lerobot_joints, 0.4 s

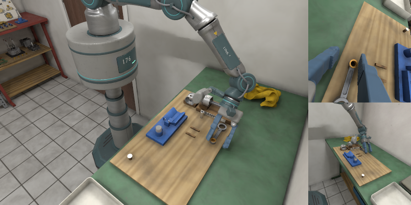R joints -1 84 54 -47 62 -60, 685 -144 41, -13 -64 -75, -99 3 15, 52. Torso joints 360. Camera 802 -681 675, -44 62 -65, 83 55 -4
{"j1.pos": -1.3, "j2.pos": 84.3, "j3.pos": 54.4, "j4.pos": -46.6, "j5.pos": 61.9, "j6.pos": -59.8, "grip.pos": 58, "t1.pos": 359.6}

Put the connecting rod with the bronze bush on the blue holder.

{"j1.pos": -1.4, "j2.pos": 82.8, "j3.pos": 56.3, "j4.pos": -46.6, "j5.pos": 61.8, "j6.pos": -59.4, "grip.pos": 58, "t1.pos": 359.6}
